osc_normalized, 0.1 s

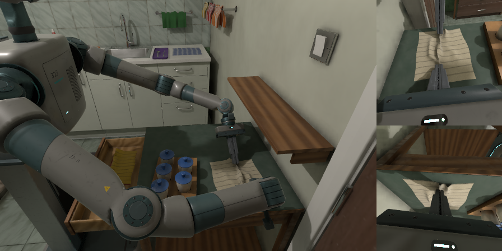R 759 -208 783, 8 61 -79, -99 12 0, 2. L 763 -29 786, 8 -69 -72, -99 -11 0, 2. Base. Camera 509 -711 1437, 5 84 -54, 100 -7 -2

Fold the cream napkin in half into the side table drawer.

[-0.035, 0.001, 0.034, 0.002, -0.003, -0.001, 1.00, -0.040, 0.003, 0.035, 0.000, 0.000, 0.000, 1.00, 0.000, 0.000, 0.000]
